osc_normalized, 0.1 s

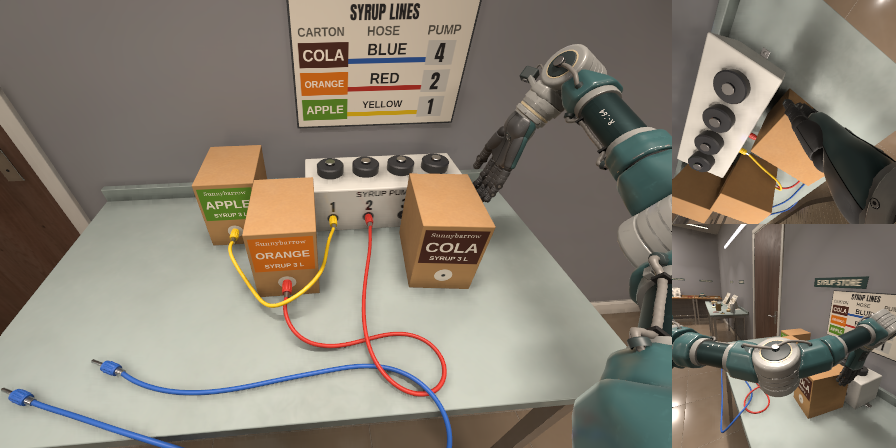R 548 -505 1091, 42 83 -37, -16 -33 -93, 30, tips 56 104 74, 27 143 97, 4 153 102, -18 145 97, -40 123 85. Base. Head -24 40. Camera 130 -42 1410, 69 -31 -65, -41 -91 0

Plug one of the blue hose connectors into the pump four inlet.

[0.016, 0.042, -0.001, -0.004, 0.002, 0.022, 0.38, 0.000, 0.000, 0.000, 0.000, 0.000, 0.000, 0.000, 0.000, 0.000, 0.000, 0.000, 0.000, 0.000, 0.000, 0.000, 0.000, 0.000, 0.000, 0.000, 0.000]
